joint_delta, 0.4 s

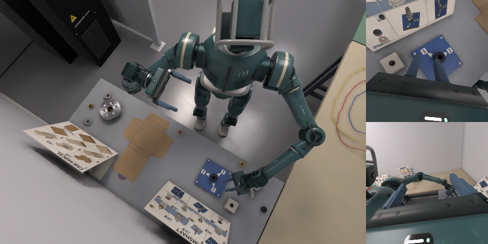R joints 57 47 1 122 -57 70 -5, 333 -149 596, 15 99 -7, 99 -15 -3, 110. L joints 71 43 -89 80 -80 39 -34, 585 147 119, 33 -56 -76, -86 -50 -1, 34. Torso joints 508. Base. Camera 619 -20 1304, -25 -13 -96, -28 96 -5

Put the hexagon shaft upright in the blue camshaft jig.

L507482520427571655290502 B500500500
